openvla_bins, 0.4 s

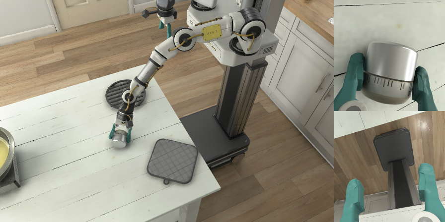R -6 -347 1280, 0 63 78, -42 -71 57, 72. L -203 115 1264, -25 93 26, -96 -22 -17, 62. Camera 1092, 0 -63 -78

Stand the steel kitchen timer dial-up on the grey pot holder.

128 128 128 128 128 128 255 131 108 111 128 128 128 184
